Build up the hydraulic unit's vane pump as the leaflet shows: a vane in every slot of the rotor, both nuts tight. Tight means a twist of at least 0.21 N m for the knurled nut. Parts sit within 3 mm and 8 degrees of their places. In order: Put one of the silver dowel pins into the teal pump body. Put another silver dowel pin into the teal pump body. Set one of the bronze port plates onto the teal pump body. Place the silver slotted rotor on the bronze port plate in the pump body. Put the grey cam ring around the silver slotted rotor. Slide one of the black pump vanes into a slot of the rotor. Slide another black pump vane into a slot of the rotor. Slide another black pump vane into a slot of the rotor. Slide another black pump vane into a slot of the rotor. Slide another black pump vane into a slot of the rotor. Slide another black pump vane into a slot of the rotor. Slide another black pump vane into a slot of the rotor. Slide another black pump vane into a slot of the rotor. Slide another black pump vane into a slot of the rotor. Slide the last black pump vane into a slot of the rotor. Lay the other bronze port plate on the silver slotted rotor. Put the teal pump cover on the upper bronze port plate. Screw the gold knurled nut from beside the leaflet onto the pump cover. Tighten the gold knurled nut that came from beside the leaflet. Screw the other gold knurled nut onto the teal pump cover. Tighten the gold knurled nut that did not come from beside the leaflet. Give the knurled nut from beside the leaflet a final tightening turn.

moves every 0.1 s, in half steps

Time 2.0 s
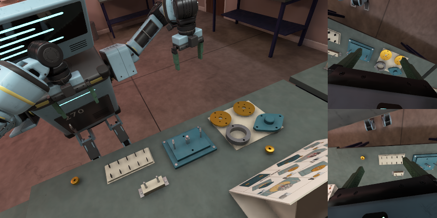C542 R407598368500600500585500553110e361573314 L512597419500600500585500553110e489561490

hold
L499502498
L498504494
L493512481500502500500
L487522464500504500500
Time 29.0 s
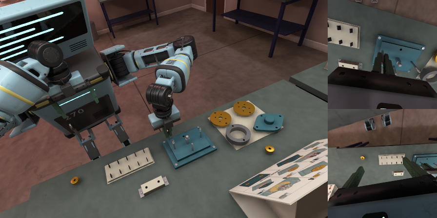C542 R407598368500600500585500553110e361573314 L481647366499600500593501538007e510589438

L565508542
L559508531
L549510522
L535514513
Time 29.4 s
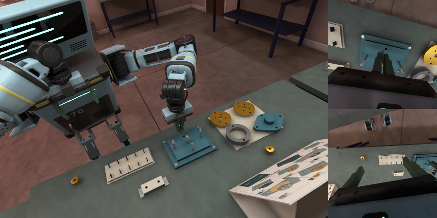C542 R407598368500600500585500553110e361573314 L494649374499600500593501538007e511592449

L522520509
L510520503e501500504
L503516501
L499508498
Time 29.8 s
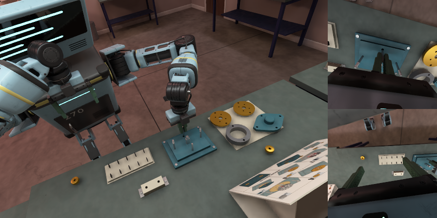C542 R407598368500600500585500553110e361573314 L496653375500600500593500538007e511593450

L500506500
L500502500
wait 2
L500500500
hold
L501502502
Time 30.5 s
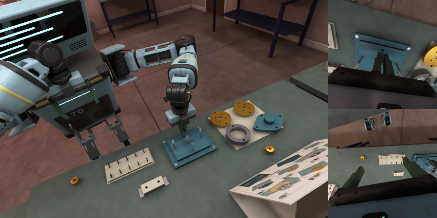C542 R407598368500600500585500553110e361573314 L496653375500600500593500538007e511593450

L501504502
L499506503
L499508503
L501510502
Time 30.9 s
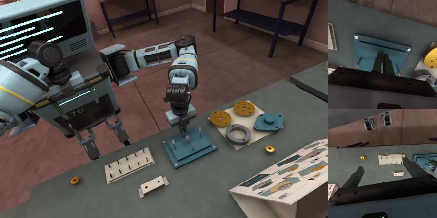C542 R407598368500600500585500553110e361573314 L496655375500600500593500538007e511593450

L500512500
L500512500
L500510500
L500506500
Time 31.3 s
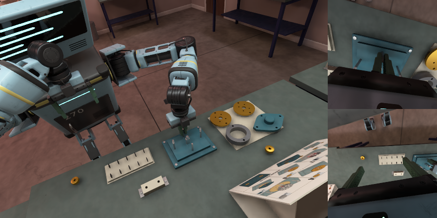C542 R407598368500600500585500553110e361573314 L496657375500600500593500538007e511594450

L500504500
hold
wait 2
L500502500
L500504500
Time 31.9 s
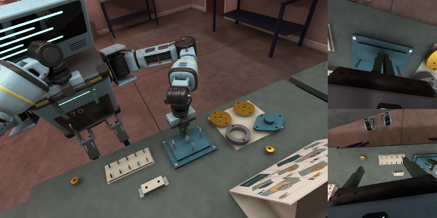C542 R407598368500600500585500553110e361573314 L496658375500600500593500538007e511595450

L500506500
L500510500
L500512500
L500514500
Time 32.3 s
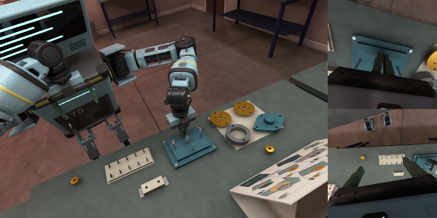C542 R407598368500600500585500553110e361573314 L496658375500600500593500538007e511595450

L500514500500500500500
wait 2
L501512502
L501510502
L501506502
L500502500
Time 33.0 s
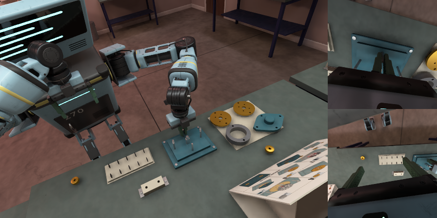C542 R407598368500600500585500553110e361573314 L496658375500600500593500538007e511595450

L500500500
L500498500
hold
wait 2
L501500502500500500504
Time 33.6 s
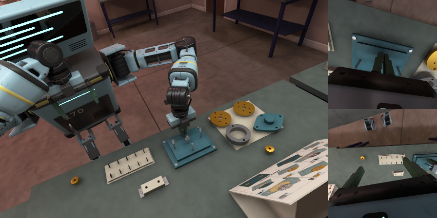C542 R407598368500600500585500553110e361573314 L496658375500600500593500538007e511595450

hold
L500500500500500500514
L500502500502500499506
hold
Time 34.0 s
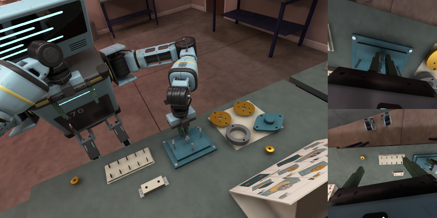C542 R407598368500600500585500553110e361573314 L496658375500600500593500538013e511595450

L500500500500500500500
L500500500500500500510
hold
L500502500
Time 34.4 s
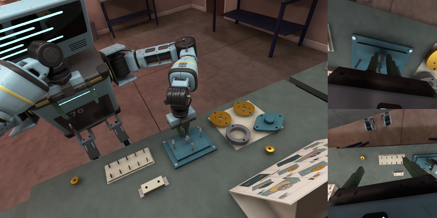C542 R407598368500600500585500553110e361573314 L496658375500600500593500538023e511595450

hold
L500500500500500500503
L498494501
L498484501
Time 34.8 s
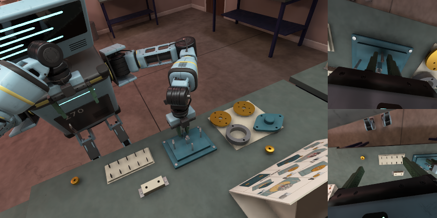C542 R407598368500600500585500553110e361573314 L496657375500600500593500538026e511595450

L500468500
L503456501
L505448502500498500500
L510452505500492500507e496480508
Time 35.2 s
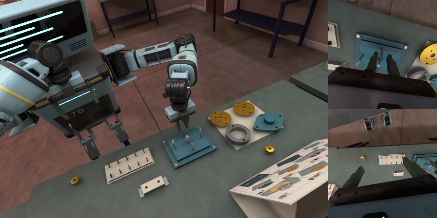C542 R407598368500600500585500553110e361573314 L497649375500600500592500538026e511592451

L518464508500484500500e497482510
L526478512500476500510
L532490516500470500500
L537498520500466500508
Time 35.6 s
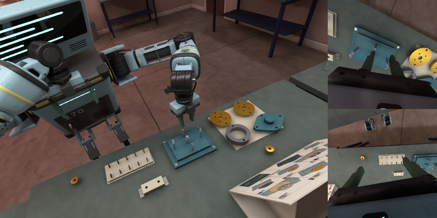C542 R407598368500600500585500553110e361573314 L503643378500600500583500556048e511590454

L537500520500466500500
L537502520500466500509
L539500519500466500500
L540500521500466500508
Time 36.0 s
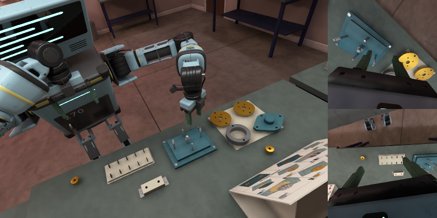C542 R407598368500600500585500553110e361573314 L511643383500600500566500575065e511592459

L539500519500466500500
L539502519500466500509
L539500518500466500500
L537500518500466500508
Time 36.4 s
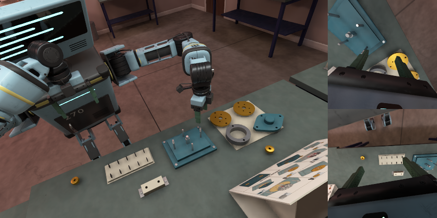C542 R407598368500600500585500553110e361573314 L520643387500600500544500590082e510593463

L537500520500466500500
L539500519500468500509
L537500518500468500500
L537500518502466499508e497496510
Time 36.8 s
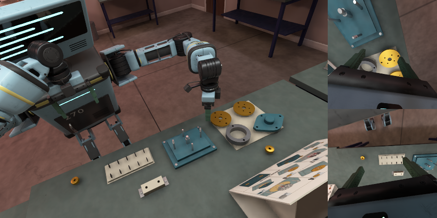C542 R407598368500600500585500553110e361573314 L528644391499600500520500598099e510594466

L539500519502466499500e496496508
L537504518499466498505e499500509
L535512519499466498500
L531518514500466500500
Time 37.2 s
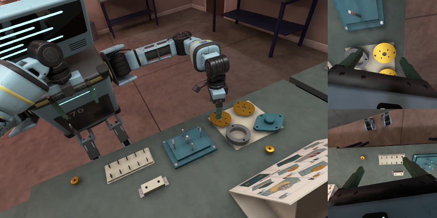C542 R407598368500600500585500553110e361573314 L536645395500600500494500600105e509594467

L526530514500466500500
L523534511500466500500
L521538509500468500500
L518536508500470500500
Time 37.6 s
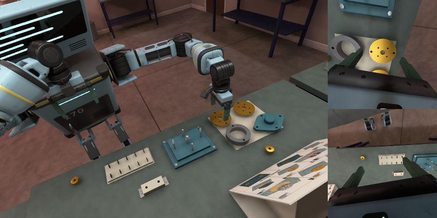C542 R407598368500600500585500553110e361573314 L541653397500600500470500595105e510596468

L516530509500474500500
L513520506499482498500
L508512504499490498500
L503506501500494500500
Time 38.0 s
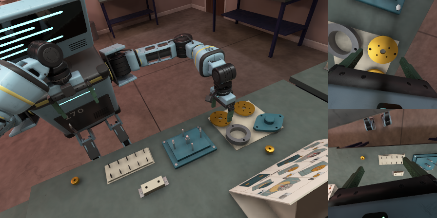C542 R407598368500600500585500553110e361573314 L543657398500600500458500591105e510597468

hold
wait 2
L500502500
L500504500
L501512502
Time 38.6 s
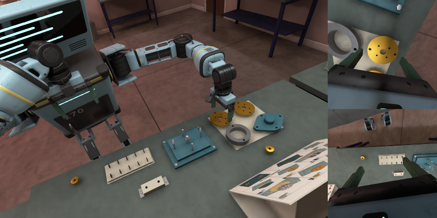C542 R407598368500600500585500553110e361573314 L543657398500600500458500591105e510597468

L500518504
L500526504
L501530502
L502530499
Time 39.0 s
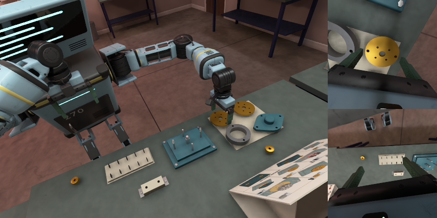C542 R407598368500600500585500553110e361573314 L543662399500600500458500591105e510599468

L500526500
L500518500
L501512502
hold
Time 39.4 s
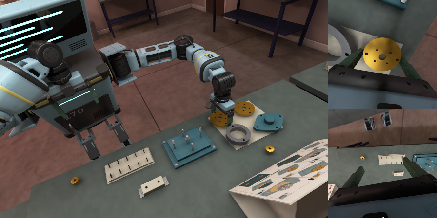C542 R407598368500600500585500553110e361573314 L543667399500600500458500591105e510600468

hold
hold
L499498498
L497496499500500500460
L500498500500500500460
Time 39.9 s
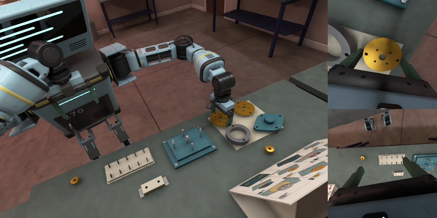C542 R407598368500600500585500553110e361573314 L543667399500600500458500591105e510600468

L501500502500500500460
L500500500500500500490
L500500500500500500490
L500500500500500500490
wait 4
L500496500
L500492500
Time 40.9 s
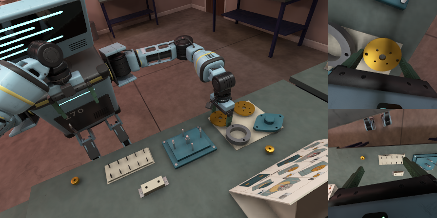C542 R407598368500600500585500553110e361573314 L543666399500600500458500591099e510600468

L500480500
L500466500e501484504
L499454498
L499444498
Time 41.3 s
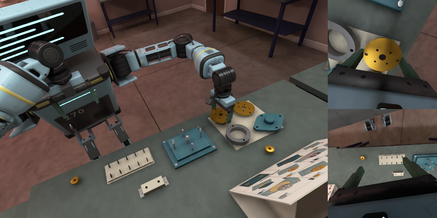C542 R407598368500600500585500553110e361573314 L543659399500600500458500591099e510598468

L497442499
L497444499
L497448497
L491452493
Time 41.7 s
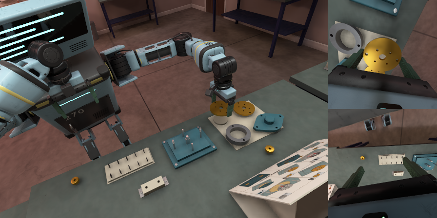C542 R407598368500600500585500553110e361573314 L543649399500600500458500591099e509595468

L479462484500502500500
L466474472
L452484462
L443492455500502500500
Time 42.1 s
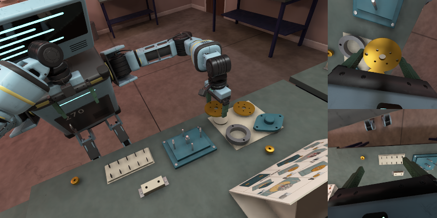C542 R407598368500600500585500553110e361573314 L536644393500600500458500591099e510594466

L439496452e503488473
L439496450500502500500e503486469
L438494453e504488464
L438496453500502500500e503490463
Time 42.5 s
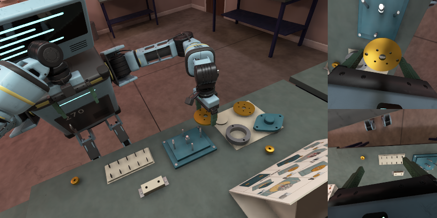C542 R407598368500600500585500553110e361573314 L521643382500600500460500592099e511592459

L439498452e502488461
L439498450500502500500e501490457
L439498452500504500500e500490455
L443500455e498492456
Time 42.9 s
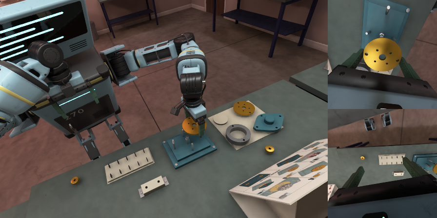C542 R407598368500600500585500553110e361573314 L508643371500600500462500593099e511590449

L454500462498502501500e498492460
L462510472e499500468
L476512481e499502481
L487520494e499506492
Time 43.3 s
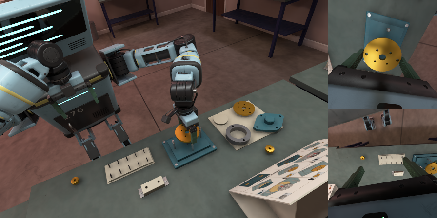C542 R407598368500600500585500553110e361572314 L500647366500600500462500593099e511589442

L496518500e500504496
L498512501
L499504498
L501506502
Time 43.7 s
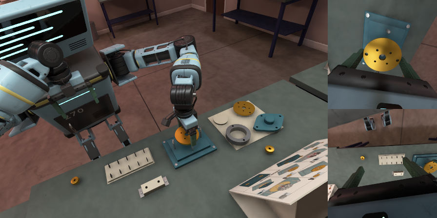C542 R407598368500600500585500553110e361573314 L500649366500600500462500593099e511590442

hold
hold
hold
L499498498
hold
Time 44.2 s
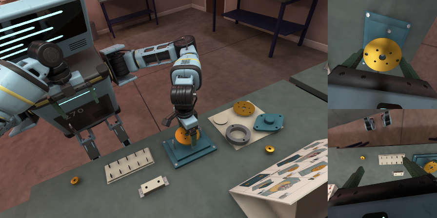C542 R407598368500600500585500553110e361573314 L500650366500600500462500593099e511590442

L500500500
L498502501
L498506501
L500506500
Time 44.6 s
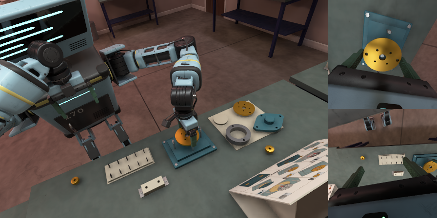C542 R407598368500600500585500553110e361573314 L500651366500600500462500593099e511591442

L500504500
L500504500
hold
L500500500
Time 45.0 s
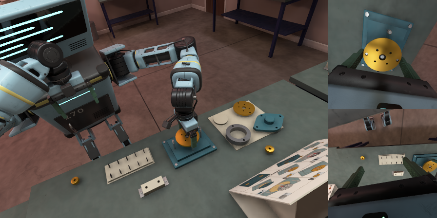C542 R407598368500600500585500553110e361573314 L500653365500600500462500593099e511591442

hold
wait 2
L497498499
hold
L498500501
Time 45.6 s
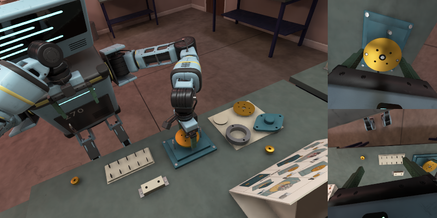C542 R407598368500600500585500553110e361573314 L500653365500600500462500593099e511591441

L500502500
L500504500
L499506498
L498506501
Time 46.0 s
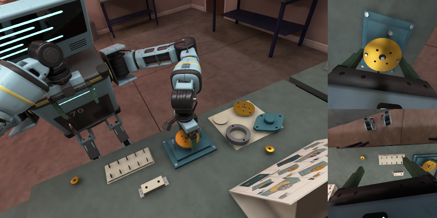C542 R407598368500600500585500553110e361573314 L500654365500600500462500593099e511592441

L498506501
L498508501
L500512500
hold
L501514502
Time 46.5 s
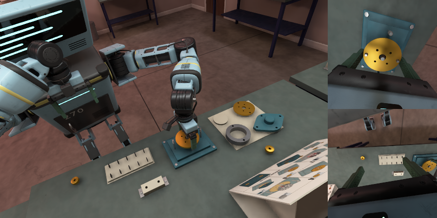C542 R407598368500600500585500553110e361573314 L500655365500600500462500593099e511592441

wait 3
L501510502
L501506502
L501502502
hold
L501500502
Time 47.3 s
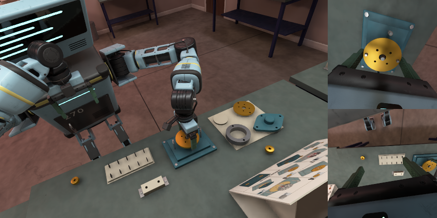C542 R407598368500600500585500553110e361573314 L500655365500600500462500593099e511592441

hold
hold
hold
hold
L501500502
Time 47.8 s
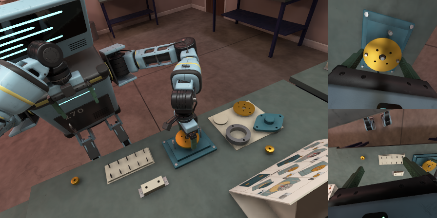C542 R407598368500600500585500553110e361573314 L500655365500600500462500593099e511592441

hold
L501500502
hold
hold
L500498500
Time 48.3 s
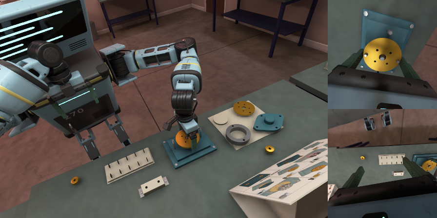C542 R407598368500600500585500553110e361573314 L500655366500600500462500593099e511593442

hold
hold
hold
L500498500
L501502502
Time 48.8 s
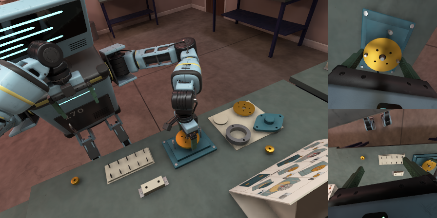C542 R407598368500600500585500553110e361573314 L500656366500600500462500593099e511593442

L500508500
L500512500
L500514500
L498514501
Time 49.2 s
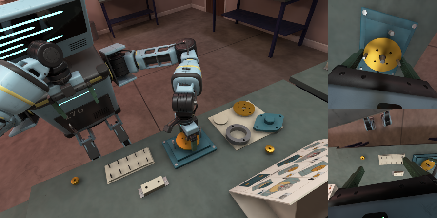C542 R407598368500600500585500553110e361573314 L500659366500600500462500593099e511594441

L498514501
L500512500
L500512500
L500510500
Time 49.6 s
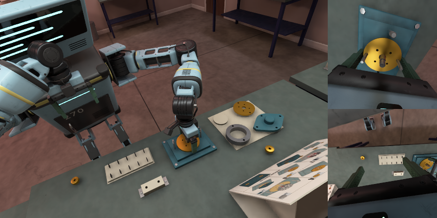C542 R407598368500600500585500553110e361573314 L500662366500600500462500593099e511595441

L498508501
L500506500
L500508500e500496500
L500510500
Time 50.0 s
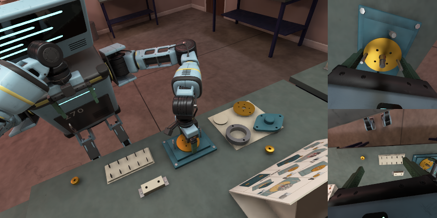C542 R407598368500600500585500553110e361573314 L500662366500600500462500593099e511595441

hold
hold
L500506500
L500504500
L500500500
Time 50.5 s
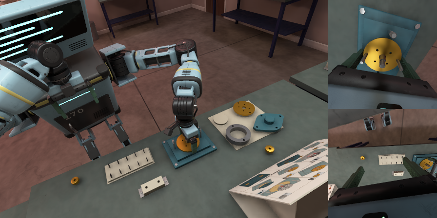C542 R407598368500600500585500553110e361573314 L500662366500600500462500593099e511595441

L500500500500500500514
L500498500
L500494500
L500490500
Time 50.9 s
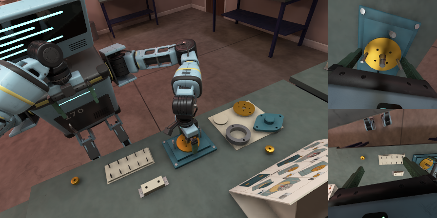C542 R407598368500600500585500553110e361573314 L500662365500600500462500593110e511595441

L500488500
L500490500
L500494500
L500496500
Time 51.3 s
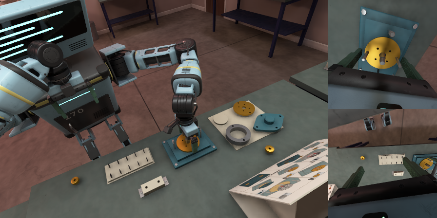C542 R407598368500600500585500553110e361573314 L500659365500600500462500593110e511594441

hold
hold
hold
L500494500
L500484500
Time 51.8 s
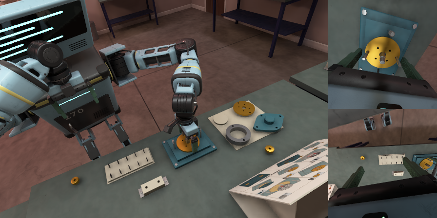C542 R407598368500600500585500553110e361573314 L500658365500600500462500593110e511594441

L500462500
L500442500
L500426500
L500422500e495466504
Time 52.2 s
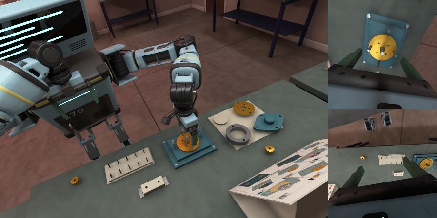C542 R407598368500600500585500553110e361573314 L500645365500600500462500593110e511590442

L500424500
L498434501
L500454500
L500476500
